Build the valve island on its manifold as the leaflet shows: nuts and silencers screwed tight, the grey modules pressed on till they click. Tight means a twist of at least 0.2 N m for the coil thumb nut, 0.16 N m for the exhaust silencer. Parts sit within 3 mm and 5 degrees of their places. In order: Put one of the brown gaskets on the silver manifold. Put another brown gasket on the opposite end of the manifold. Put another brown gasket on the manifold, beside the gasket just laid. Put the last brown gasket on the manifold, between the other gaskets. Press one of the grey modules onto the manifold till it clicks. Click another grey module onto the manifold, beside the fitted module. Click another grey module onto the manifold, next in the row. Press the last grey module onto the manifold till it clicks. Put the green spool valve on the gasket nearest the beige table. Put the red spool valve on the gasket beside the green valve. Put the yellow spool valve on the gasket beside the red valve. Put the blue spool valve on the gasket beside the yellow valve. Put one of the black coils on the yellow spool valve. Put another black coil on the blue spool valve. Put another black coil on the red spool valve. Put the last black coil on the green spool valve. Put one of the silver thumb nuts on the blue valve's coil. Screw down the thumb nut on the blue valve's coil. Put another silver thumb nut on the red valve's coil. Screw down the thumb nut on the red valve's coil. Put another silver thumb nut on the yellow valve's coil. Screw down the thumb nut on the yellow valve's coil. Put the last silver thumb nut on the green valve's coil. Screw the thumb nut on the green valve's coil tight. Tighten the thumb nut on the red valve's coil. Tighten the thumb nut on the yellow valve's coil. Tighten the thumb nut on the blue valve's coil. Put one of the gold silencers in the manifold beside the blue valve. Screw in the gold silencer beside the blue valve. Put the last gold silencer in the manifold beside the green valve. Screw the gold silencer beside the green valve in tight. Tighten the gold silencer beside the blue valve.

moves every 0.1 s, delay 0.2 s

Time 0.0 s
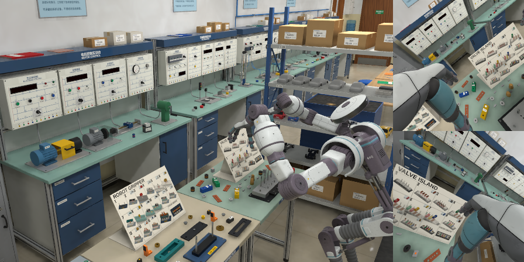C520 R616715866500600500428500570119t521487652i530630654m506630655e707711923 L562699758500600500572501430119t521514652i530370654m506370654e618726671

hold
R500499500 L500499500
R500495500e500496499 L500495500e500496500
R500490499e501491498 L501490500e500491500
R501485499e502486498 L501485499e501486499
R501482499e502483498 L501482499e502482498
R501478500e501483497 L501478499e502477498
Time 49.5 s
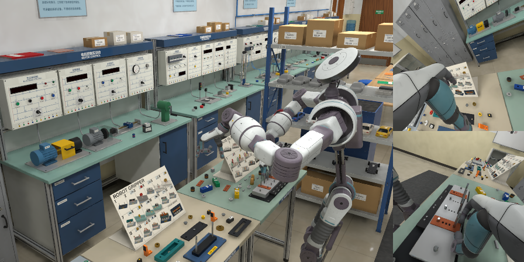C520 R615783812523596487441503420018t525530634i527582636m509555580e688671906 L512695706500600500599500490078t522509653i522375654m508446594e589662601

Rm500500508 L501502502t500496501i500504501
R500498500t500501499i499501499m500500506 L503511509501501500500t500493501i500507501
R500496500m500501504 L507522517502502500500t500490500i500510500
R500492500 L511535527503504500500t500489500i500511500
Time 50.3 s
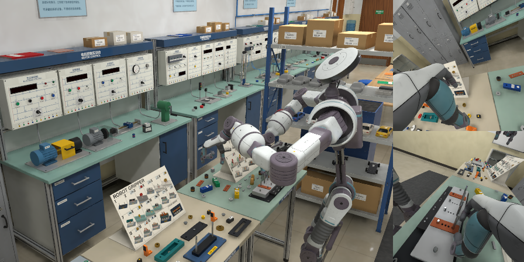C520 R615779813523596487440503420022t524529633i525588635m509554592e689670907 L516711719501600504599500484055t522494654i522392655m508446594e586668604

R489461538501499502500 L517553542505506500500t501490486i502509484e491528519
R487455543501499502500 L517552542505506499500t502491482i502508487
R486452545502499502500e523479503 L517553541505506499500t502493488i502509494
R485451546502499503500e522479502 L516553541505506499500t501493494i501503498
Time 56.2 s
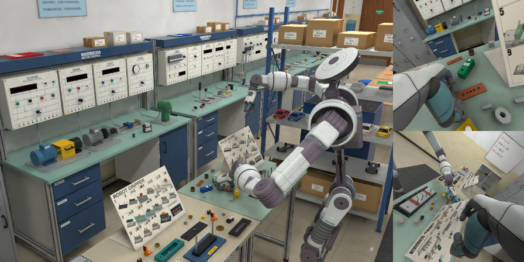C520 R590696890500600500446500416022t524529633i525588635m509554592e712644910 L539790778509598519592500460010t524464633i526422635m509446584e581719644

L506475503500521500500i501506497
L512473505500524500500t501492497i501508497m500499498
L518472508500526499500t501491496i501509496m500499498
L526473510500528499500t501490496e481470499
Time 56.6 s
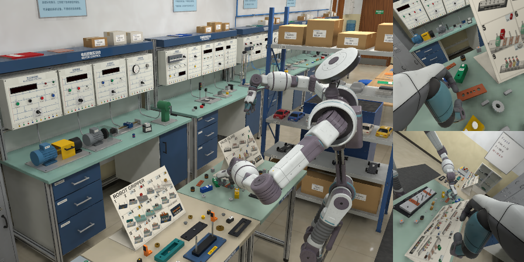C520 R590695890500600500446500416022t524529633i525588635m509554592e712644910 L541780779512598516577501436010t524464634i526422635m509445580e576710641

L531473512501528499500t501489495i502511495e482472503
L538475515501527499500t501488495m500500501e484477508
L542476517500527499500i502512495e485482513
L546477517500528499500t502487495e484486517
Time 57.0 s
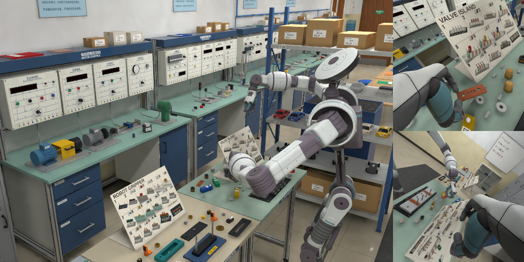C520 R590696890500600500446500416022t524529633i525588635m509554592e712644910 L552771783517598511551501414010t524464634i526423635m509445579e570701641

L548478518500528498500t502486494i502513494e484489521
L548478518500527498500e484491525
L547477519500527499500
L548481518500528499500m500499499
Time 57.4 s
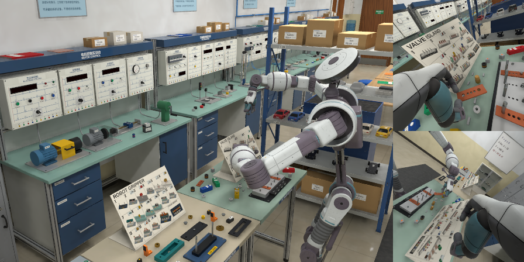C520 R590696890500600500446500416022t524529633i525588635m509554592e712644910 L571762790519598503515501401010t524464634i526423636m509445580e564696647

L549486518500528499500
L546494517499526499500
L542503516499524499500
L536510514500521499500
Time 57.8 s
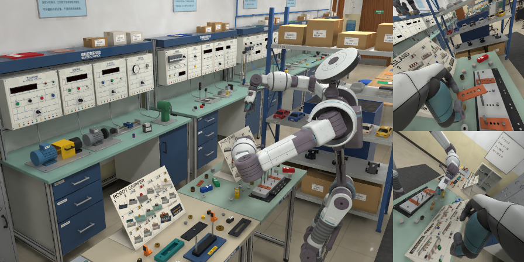C520 R590695890500600500446500416022t524529633i525588635m509554592e712644910 L591755796519598496476501403011t524464634i526423636m509444579e559694660

L530514511500517499500t502487495i502512494
L523514508500513499500t502489496i502511495
L516512506500509499500t501493497i501507497m500500499e500505519
L510507503500505500500i501506497e500501511
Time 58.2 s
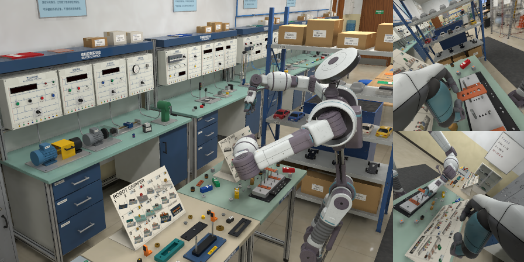C520 R590696890500600500446500416022t524529633i525588635m509554592e712644910 L605760801517598490450500413011t524464634i526423636m509444579e557698674

L503502501500502500500
hold
hold
L500500500
